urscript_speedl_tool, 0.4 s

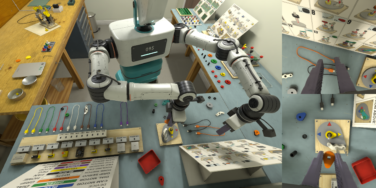R 165 614 275, -1 100 0, -3 0 -100, 28. L 421 613 226, 0 100 0, -88 1 -48, 26. Base. Camera 782, 2 81 59, 100 -2 0

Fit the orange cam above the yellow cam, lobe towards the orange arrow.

speedl(in_tool([0.079, -0.012, 0.053, -0.01, 0.01, -0.29]), a=5) # right
rq_move(253) # right
speedl(in_tool([0.000, 0.000, 0.000, 0.00, 0.00, 0.00]), a=5) # left
rq_move(202) # left
set_base([0.000, 0.000, 0.000])
